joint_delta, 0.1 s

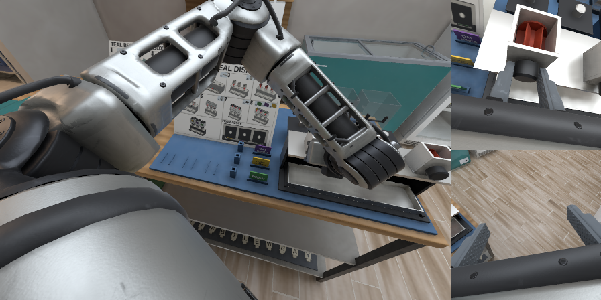R joints 124 76 -82 131 -114 102 -136, 413 -356 462, 77 -36 -53, -18 -92 36, 110. L joints 104 14 -120 108 55 -89 -49, 498 99 177, 65 36 -66, 50 -86 2, 33. Torso joints 487. Base. Head 45 46. Camera 97 57 511, 49 49 -72, 71 -71 0

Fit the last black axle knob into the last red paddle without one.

L499501499500499501500513 B500500500
